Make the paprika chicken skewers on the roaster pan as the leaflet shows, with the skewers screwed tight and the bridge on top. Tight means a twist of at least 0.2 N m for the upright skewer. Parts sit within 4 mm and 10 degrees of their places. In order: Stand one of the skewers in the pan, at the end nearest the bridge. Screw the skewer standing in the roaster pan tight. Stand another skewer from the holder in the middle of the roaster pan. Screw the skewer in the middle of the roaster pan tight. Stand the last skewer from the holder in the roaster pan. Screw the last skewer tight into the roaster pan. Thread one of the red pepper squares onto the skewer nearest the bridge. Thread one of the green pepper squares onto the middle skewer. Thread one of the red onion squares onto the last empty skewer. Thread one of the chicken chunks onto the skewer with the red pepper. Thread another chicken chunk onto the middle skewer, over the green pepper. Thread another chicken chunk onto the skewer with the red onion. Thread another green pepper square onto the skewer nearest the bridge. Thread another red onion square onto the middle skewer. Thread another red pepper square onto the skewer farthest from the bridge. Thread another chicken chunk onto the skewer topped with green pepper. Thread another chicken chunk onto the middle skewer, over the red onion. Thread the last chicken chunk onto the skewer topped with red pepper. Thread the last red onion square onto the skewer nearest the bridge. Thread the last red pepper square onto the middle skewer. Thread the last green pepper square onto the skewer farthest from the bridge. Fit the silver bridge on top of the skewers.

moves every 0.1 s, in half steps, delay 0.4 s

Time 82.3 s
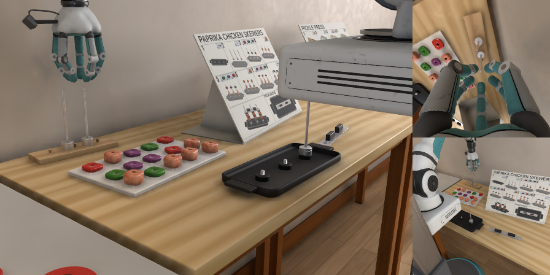C517 R428541500500600500539500592030t500477647i522493647m514518646r486518646l478493647e515437463

hold
R506496502
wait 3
R508508503500496500500
R513522505500494500500t500502500i498501500m499499500r501499500l502500500
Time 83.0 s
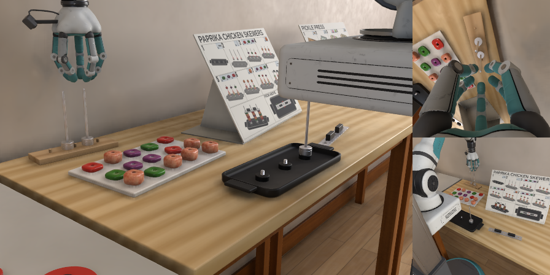C517 R428541500500600500539500592030t500477647i522493647m514518646r486518646l478493647e515437463

R511544504500496500500t500505500i495502500m497497500r503496500l505501500
R508560501500496500500m497496500
R506566500t500503499i495502498m498497499r502497499l504502498
R504562501t500507496i489504494m494491495r506492495l511504494
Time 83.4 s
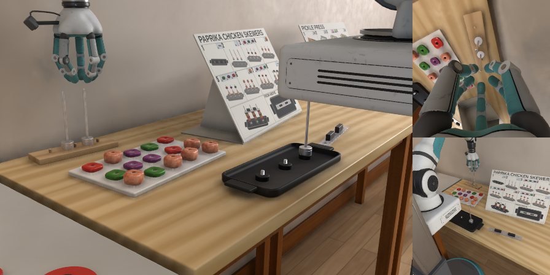C517 R429542500500600500538500593030t500477647i522493647m514518646r486518646l478493647e515437464

R502548501t500500501i499500500m499499500r501499500l500501500
R503530499t500499501
R504512500l495498503
R504502500
